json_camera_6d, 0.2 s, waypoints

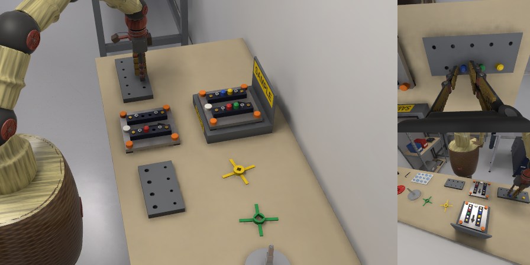R -214 -222 2031, 0 72 70, -23 -68 70, 30. Base. Camera 1298, 0 -72 -69
{"arm": {"position": [-0.214, -0.222, 2.031], "rotation": [-0.973, 0.164, -0.162, -0.231, -0.677, 0.699], "gripper": 0.030}, "base": [0.000, 0.000, 0.000]}

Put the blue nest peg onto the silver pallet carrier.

{"arm": {"position": [-0.214, -0.222, 2.031], "rotation": [-0.973, 0.165, -0.162, -0.231, -0.678, 0.698], "gripper": 0.000}, "base": [0.000, 0.000, 0.000]}
